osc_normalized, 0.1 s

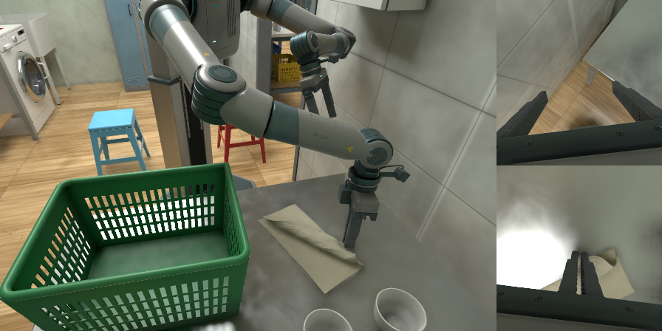R 737 -368 16, 5 -10 -99, 41 -91 11, 7. L 545 -16 153, 42 0 -91, 0 -100 0, 128. Camera 764 -921 589, -41 71 -57, 86 50 0

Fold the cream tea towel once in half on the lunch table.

[0.000, 0.000, 0.000, 0.000, 0.000, 0.000, 0.94, 0.000, 0.000, 0.000, 0.000, 0.000, 0.000, -1.00]
